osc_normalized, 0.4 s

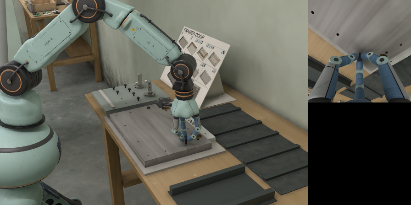R 445 -332 53, 0 -1 -100, 97 26 0, 9, tips 0 -12 146, 11 6 146, -11 6 146. Base. Camera -71 -1340 699, 34 84 -41, 92 -40 -5

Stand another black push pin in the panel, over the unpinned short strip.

[0.000, 0.000, -0.017, 0.000, 0.000, 0.000, 1.00, 0.000, 0.000, 0.000, 0.000, 0.000, 0.000, 0.000, 0.000, 0.000, 0.000, 0.000, 0.000]
